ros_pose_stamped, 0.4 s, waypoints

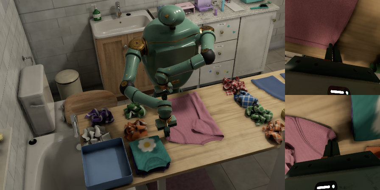R 614 -219 16, 0 5 -100, -1 -100 -5, 3. L 315 -133 14, 0 5 -100, -1 -100 -5, 4. Base. Camera 1745 -585 1243, -77 17 -62, 26 96 -7
right_pose: {position: {x: 0.6141, y: -0.2190, z: 0.0162}, orientation: {x: -1.000, y: 0.003, z: 0.000, w: 0.027}}
right_gripper: {position: 0.0029}
left_pose: {position: {x: 0.3148, y: -0.1329, z: 0.0140}, orientation: {x: -1.000, y: 0.004, z: 0.001, w: 0.027}}
left_gripper: {position: 0.0041}
base: {forward: 0.0000, left: 0.0000, turn_left: 0.000}

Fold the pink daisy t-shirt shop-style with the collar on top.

right_pose: {position: {x: 0.6143, y: -0.2110, z: 0.0341}, orientation: {x: -1.000, y: 0.002, z: -0.003, w: 0.020}}
right_gripper: {position: 0.0040}
left_pose: {position: {x: 0.3148, y: -0.1275, z: 0.0222}, orientation: {x: -1.000, y: 0.004, z: 0.010, w: 0.009}}
left_gripper: {position: 0.0046}
